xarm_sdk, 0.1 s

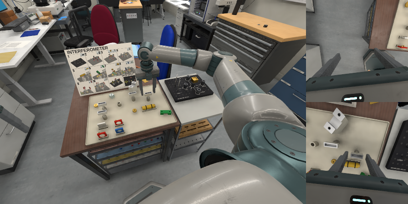R 618 -294 821, -1 0 -100, -24 -97 1, 67. L 561 331 937, 0 0 -100, -1 -100 0, 128. Camera 124 -40 1338, 58 -34 -74, -50 -86 0
right.set_servo_cartesian([618.3, -293.9, 820.9, 179.7, 0.3, -13.8])
right.set_gripper_position(444)
left.set_servo_cartesian([561.4, 330.6, 937.0, -180.0, 0.0, -0.3])
left.set_gripper_position(850)

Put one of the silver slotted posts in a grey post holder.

right.set_servo_cartesian([618.4, -293.3, 809.9, 179.7, 0.3, -13.8])
left.set_servo_cartesian([561.6, 330.6, 936.9, -180.0, 0.0, -0.3])
